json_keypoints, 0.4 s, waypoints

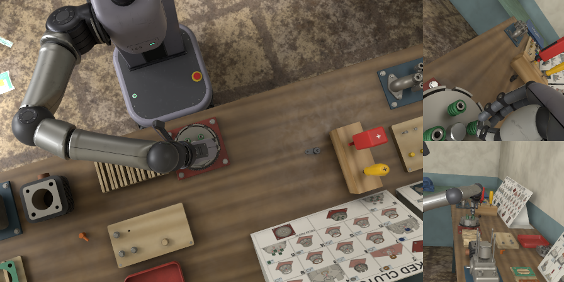R 456 72 118, 0 -2 -100, 7 100 -2, 5, tips 12 31 104, 21 46 105, 5 51 106, -8 33 50. Base. Camera 548 61 1122, -11 3 -99, 31 95 0
{"arm": {"points": [455.5, 74.0, 237.8, 454.9, 59.2, 118.1, 456.6, 84.1, 117.6], "thumb": [12.4, 30.6, 104.0], "index": [20.7, 45.5, 104.8], "middle": [4.7, 50.7, 105.5], "ring": [-8.0, 33.5, 50.0]}, "base": [0.0, 0.0, 0.000]}

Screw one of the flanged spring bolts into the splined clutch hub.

{"arm": {"points": [455.0, 72.0, 238.4, 446.3, 66.3, 118.5, 463.2, 77.0, 118.4], "thumb": [13.5, 43.8, 99.3], "index": [19.0, 39.7, 102.4], "middle": [4.5, 42.6, 101.7], "ring": [-8.0, 34.5, 48.0]}, "base": [0.0, 0.1, 0.000]}
